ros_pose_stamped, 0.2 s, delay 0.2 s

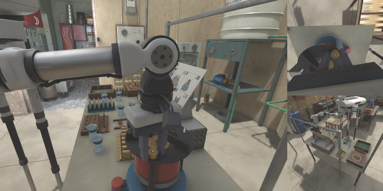R 840 -136 226, 0 0 -100, -75 -66 0, 34. Base. Camera 885 -407 471, -24 91 -35, 97 26 2
pose: {position: {x: 0.8399, y: -0.1363, z: 0.2256}, orientation: {x: -0.911, y: 0.411, z: -0.001, w: 0.001}}
gripper: {position: 0.0340}
base: {forward: 0.0000, left: 0.0000, turn_left: 0.000}

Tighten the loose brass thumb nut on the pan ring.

pose: {position: {x: 0.8405, y: -0.1362, z: 0.2249}, orientation: {x: -0.995, y: 0.096, z: 0.000, w: 0.001}}
gripper: {position: 0.0000}
base: {forward: 0.0000, left: 0.0001, turn_left: 0.000}
